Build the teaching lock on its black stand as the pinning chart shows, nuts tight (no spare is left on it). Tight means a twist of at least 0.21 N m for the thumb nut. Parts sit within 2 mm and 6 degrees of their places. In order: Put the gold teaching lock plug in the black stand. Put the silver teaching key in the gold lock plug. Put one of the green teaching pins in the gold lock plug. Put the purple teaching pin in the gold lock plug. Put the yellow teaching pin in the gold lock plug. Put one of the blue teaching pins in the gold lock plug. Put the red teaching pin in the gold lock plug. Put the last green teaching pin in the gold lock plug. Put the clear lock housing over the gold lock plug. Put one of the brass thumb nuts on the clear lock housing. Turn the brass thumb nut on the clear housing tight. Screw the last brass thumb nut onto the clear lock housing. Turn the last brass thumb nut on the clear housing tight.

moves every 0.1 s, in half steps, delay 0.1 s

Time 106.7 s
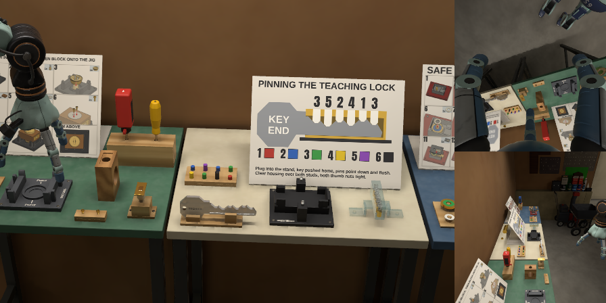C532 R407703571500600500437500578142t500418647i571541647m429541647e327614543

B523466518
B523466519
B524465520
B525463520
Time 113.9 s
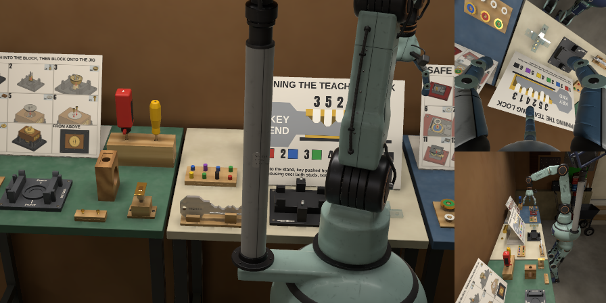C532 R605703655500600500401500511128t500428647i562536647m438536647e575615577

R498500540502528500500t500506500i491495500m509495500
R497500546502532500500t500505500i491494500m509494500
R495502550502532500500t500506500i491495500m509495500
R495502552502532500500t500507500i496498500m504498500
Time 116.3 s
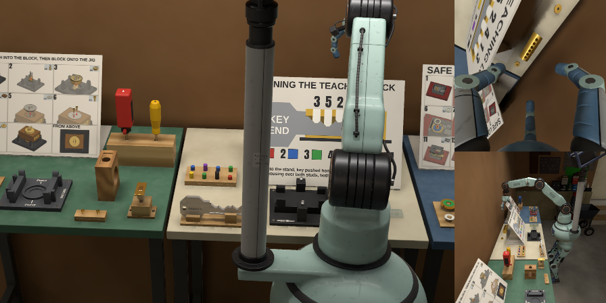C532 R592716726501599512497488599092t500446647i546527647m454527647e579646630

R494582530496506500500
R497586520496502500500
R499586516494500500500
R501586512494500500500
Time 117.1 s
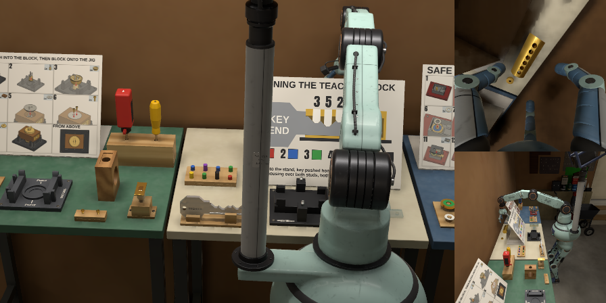C532 R591754734500600503501497600092t500446647i546527647m454527647e580674646

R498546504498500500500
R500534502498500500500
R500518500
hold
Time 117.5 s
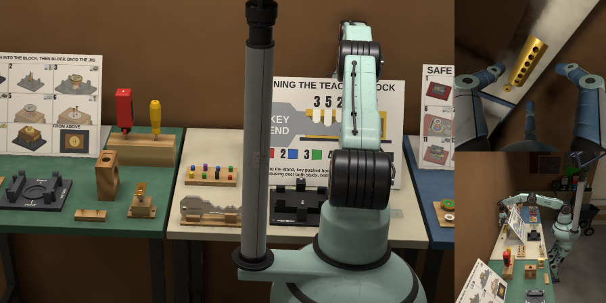C532 R590763734500600500501500600092t500446647i546527647m454527647e580683649

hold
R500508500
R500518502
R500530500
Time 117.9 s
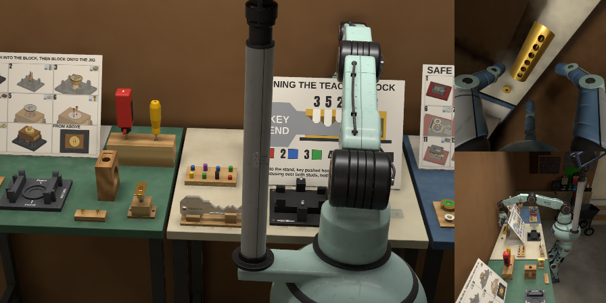C532 R590764734500600501501499600092t500446647i546527647m454527647e580683649

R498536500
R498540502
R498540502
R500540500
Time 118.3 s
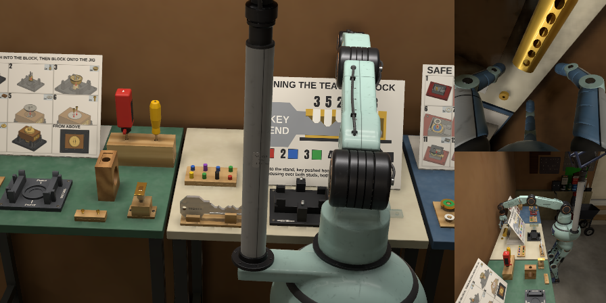C532 R590772734500600500501500600092t500446647i546527647m454527647e580687650

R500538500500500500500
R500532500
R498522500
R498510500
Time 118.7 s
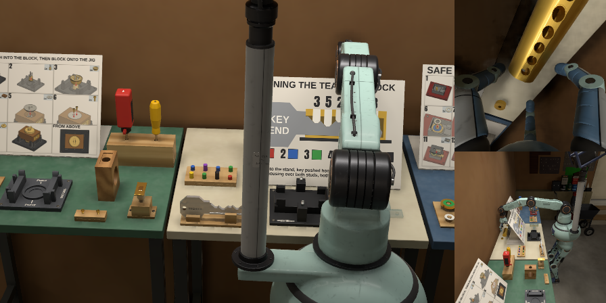C532 R590780734500600500501500600092t500446647i546527647m454527647e580693651

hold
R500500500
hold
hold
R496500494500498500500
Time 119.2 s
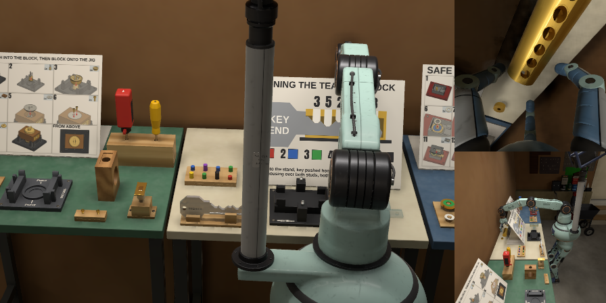C532 R590780734500600500501500600092t500446647i546527647m454527647e580693651

R487500489
R473500489500498500500
R464500496500498500500
R458500498
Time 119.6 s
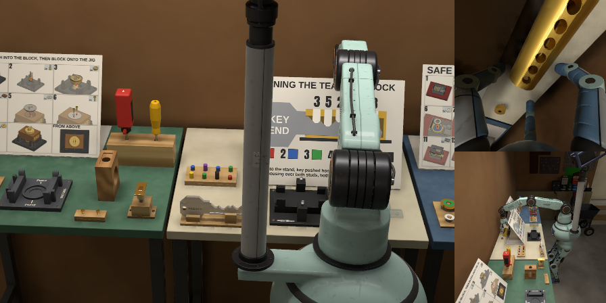C532 R587780733500600501500499600092t500446647i546527647m454527647e579689651

R458500498500498500500
R460500498
R462500498
R468500500
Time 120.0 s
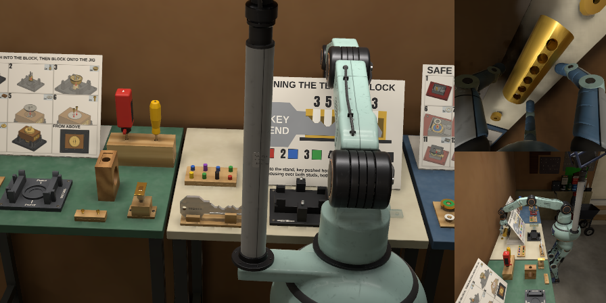C532 R578781732500600500499500600092t500446647i546527647m454527647e574687651

R476500501
R488502501
hold
R500500500
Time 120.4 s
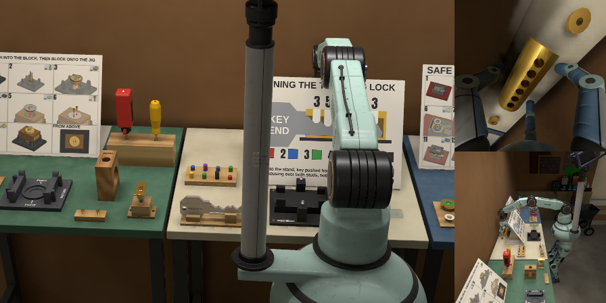C532 R573781732500600500499500600092t500446647i546527647m454527647e571687651

hold
Rt500505500i496498500m504498500
hold
Rt500505500i496498500m504498500
Rt500505500i496497500m504497500
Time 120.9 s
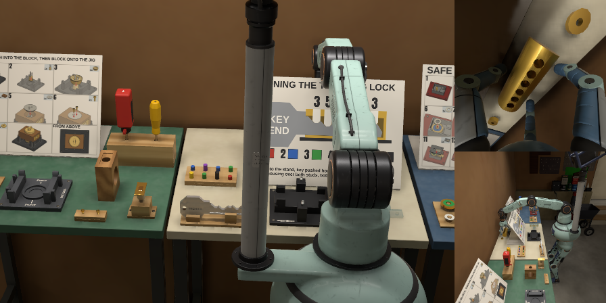C532 R573781732500600500499500600086t500449647i544526647m456526647e571687651

Rt500505500i496497500m504497500
Rt500505500i496497500m504497500
Rt500505500i496498500m504498500
Rt500505500i495498500m505498500
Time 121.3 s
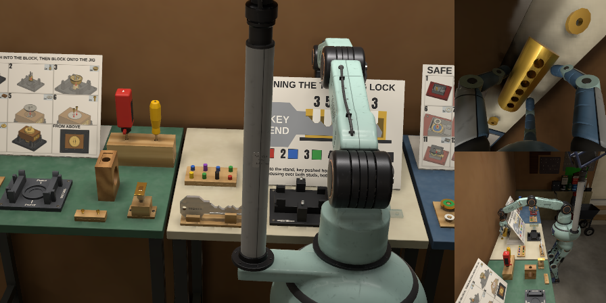C532 R573781732500600500499500600076t500455647i540523647m460523647e571687651

Rt500500499i495498500m505498500
Rt500499500i495497500m505497500
Ri495497500m505497500
Ri495497500m505497500
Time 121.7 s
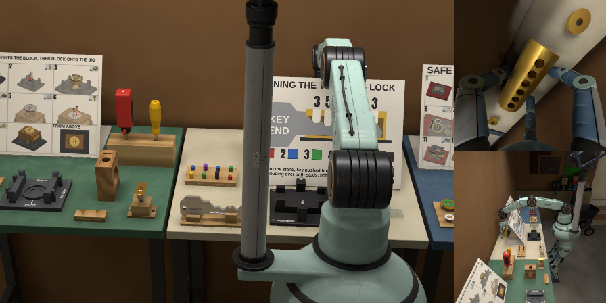C532 R573781732500600500499500600068t500456647i535521647m465521647e571687651

Ri495497500m505497500
R500500498i500499500m505496500
Rm505496500
Rm505496499
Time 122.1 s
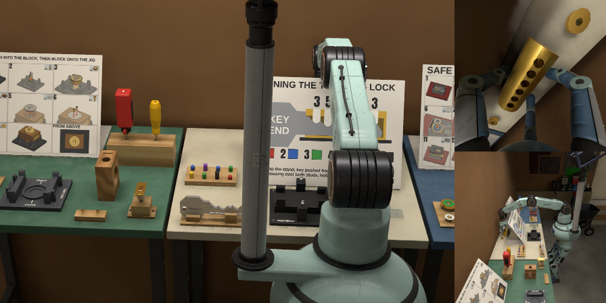C532 R573781732500600500499500600063t500455647i531519647m469519647e571687651

Rm506496499
Rt500509498i489493497m510493496
R500496500t500524494i472484488m526483487
R500490500t500536487i460477476m537476475
R500482500t500538486i465477475m535476474
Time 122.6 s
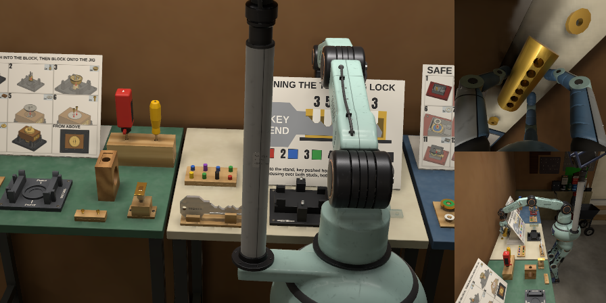C532 R573780732500600500499500600051t500456647i524517645m478516645e571687651

R500476500t500540484i475478479m527476477
R498478500t500539484i483482487m519480484
R498486502t500519492i483493492m518491490
R500482502t500511497i481494491m520493489
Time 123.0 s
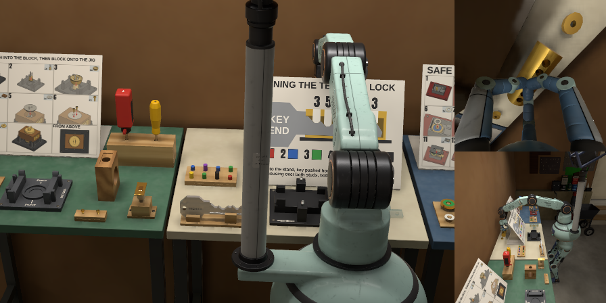C532 R572776732500600500499500600000t500487637i506498634m496498634e571684650

R502486500t500488509i510511512m490510511
Rt500498507i508510511m493508510
R500498500t500497507i505509508m495507508
Rt500465505i500502503m500501503
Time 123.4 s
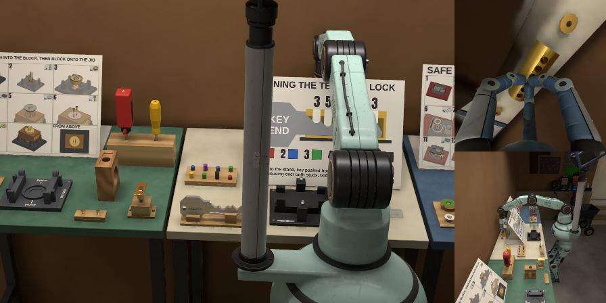C532 R573773732500600500499500600010t500482645i510504644m492504644e571683650

Rt500447499i496498500m504498500
Rt500476500i502501500m496502500
R500500502t500518496i513508500m485509500
R500500506t500519498i524514500m474515500
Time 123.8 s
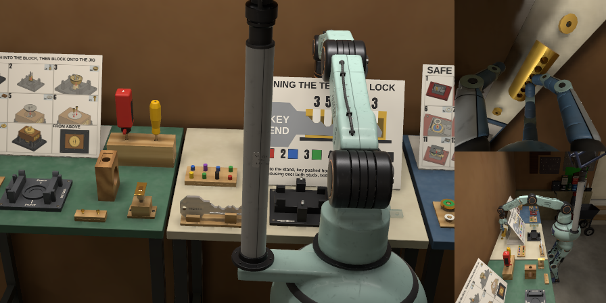C532 R573773732500600500499500600038t500441649i510506647m492505647e571683650

R499500510t500496497i531518500m468519500
R499498512t500480499i528516500m472517500
R499500512t500484499
R501502510
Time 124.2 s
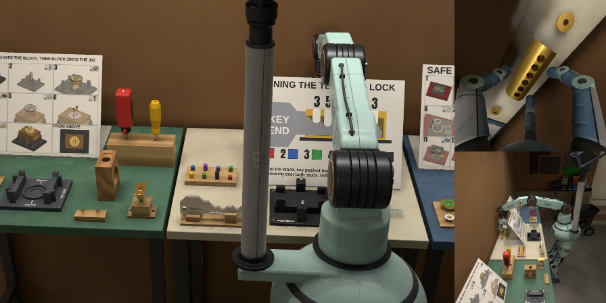C532 R572773734500600500499500600077t500451647i539523647m461523647e571686651

R498506508
R498510506
R498518504
R500522504m499500500
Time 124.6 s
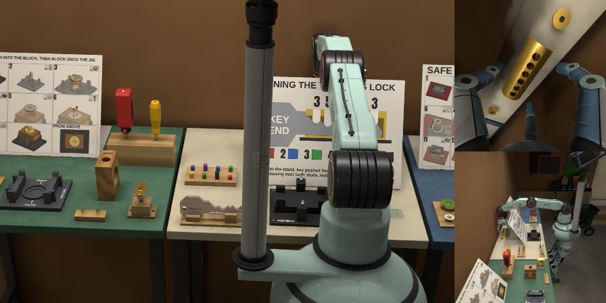C532 R572774736500600500499500600095t500444646i548528647m452528647e571691651

R500524502
R500526500
R500524500
R500524500
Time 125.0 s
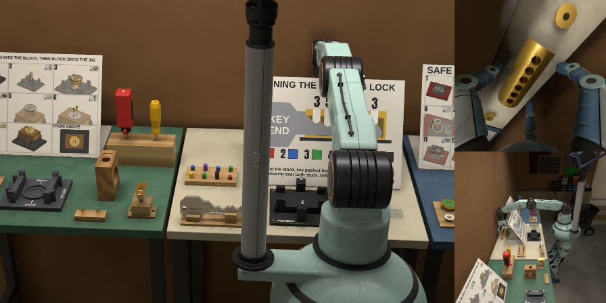C532 R572779736500600500499500600096t500444646i548528647m452528647e571695652

R500520502
R500514502
R500508500
hold
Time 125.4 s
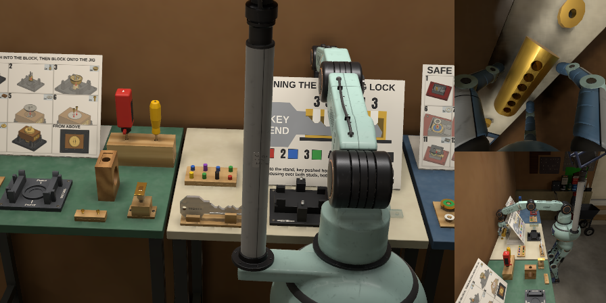C532 R572783737500600500499500600096t500444646i548528647m452528647e571698652

hold
R502500500t500505501i496498500m504498500
R504500500
Rt500504500i496498500
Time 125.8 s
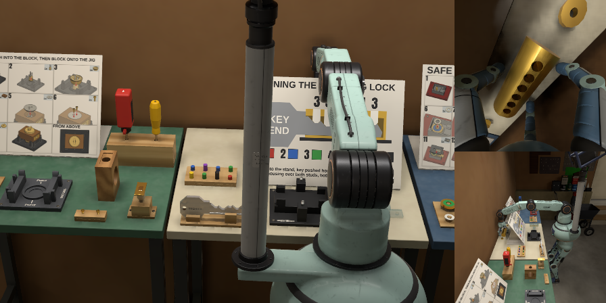C532 R572784737500600500499500600092t500447647i547527647m453527647e571698652

Rt500503500i496497500m504498500
Rt500504500i496497500m504498500
Rt500504500i496497500m504497500
Rt500505500i496498500m504497500
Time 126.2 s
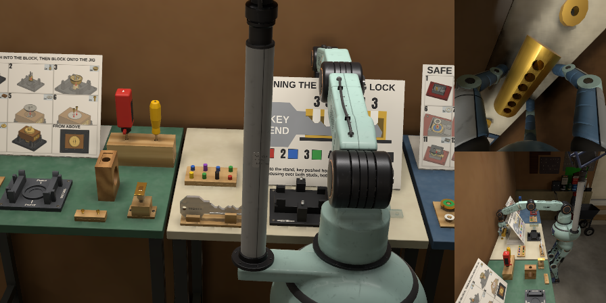C532 R573784737500600500499500600082t500451647i542524647m457525647e571698652

Rt500505500i496498500m504497500
Rt500501500i496498500m504498500
R500500500t500499500i495497500m505498500
Rm505498500
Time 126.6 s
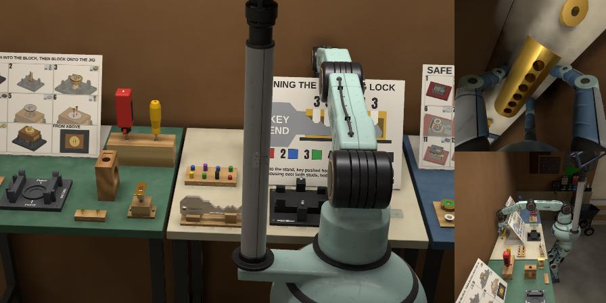C532 R573784736500600500499500600074t500454647i538522647m462522647e571698652

Ri495497500m505497500
Ri495497500m505497500
Ri495497500m505497500
Ri495497500m505497500
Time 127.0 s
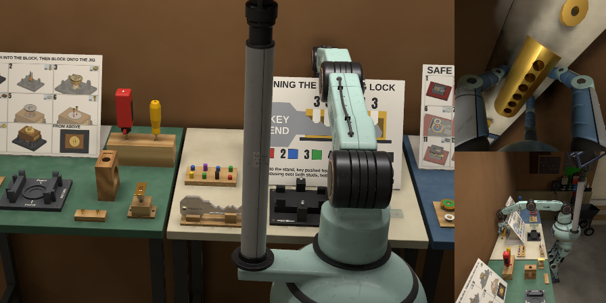C532 R573784737500600500499500600066t500453647i533519647m467519647e571698652

Ri495497500m505497500
Ri495497500m505497500
Ri495497500m505497500
Ri495497500m505497500
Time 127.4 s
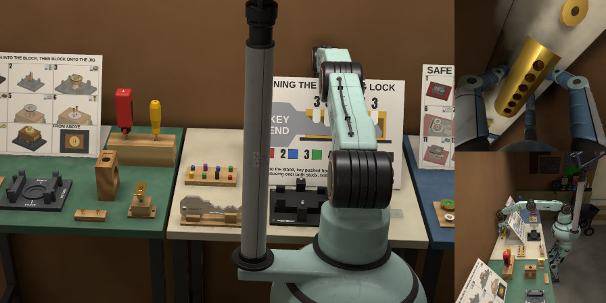C532 R573784737500600500499500600057t500453647i527516647m473516647e571698652

Ri495497500m505497500
Ri495497499m505496499
Ri494496499m506496499
Ri494496499
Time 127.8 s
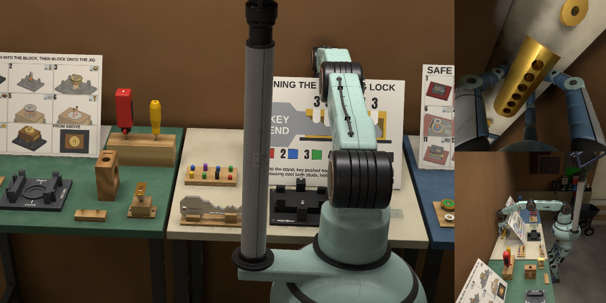C532 R573784737500600500499500600051t500453647i523514647m477514647e571698652

Rm505496500
Ri495496500m505496500
Ri495496500m505496500
R500496500t500500499i495496499m506496499
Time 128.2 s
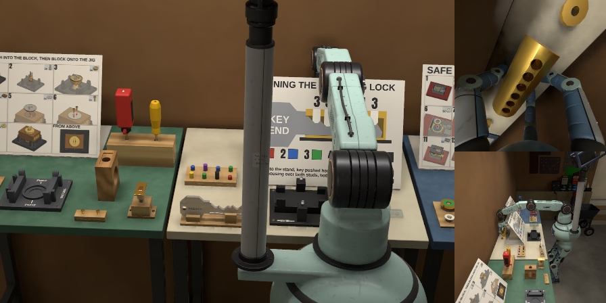C532 R573784737500600500499500600046t500452647i519512648m481512648e571698652

R500490498i494495499m507495499
R500482498i493495499m507495499
R500474498t500501500m506495499
R500470498t500501500i493495498m507494498
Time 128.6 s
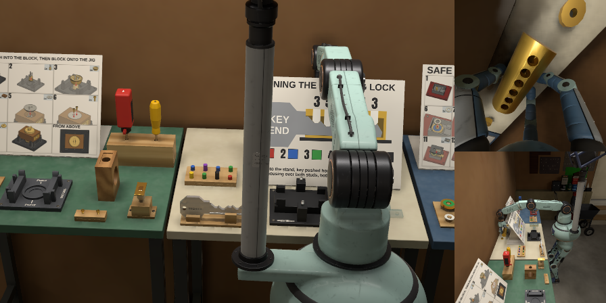C532 R573782736500600500499500600042t500448646i515510648m486510648e571696652

R500470496t500501500i493494498m507494498
R500476496i499498499m506495499
R502486498t500502500i498498498m503497498
Rt500518498i482489488m518489487
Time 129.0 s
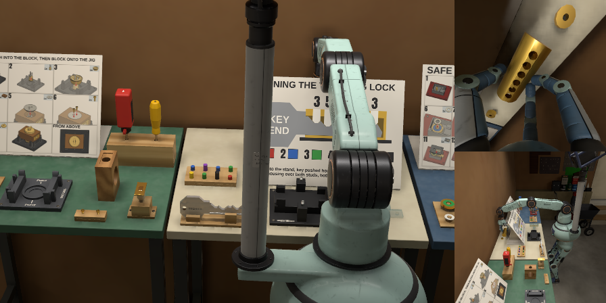C532 R573776736500600501499499600032t500448646i509506647m492505647e571691652

R500498500t500532493i469482474m530482472
Rt500538488i464480464m535480463
Rt500529489i463483466m536483466
Rt500517493i464489471m534491472
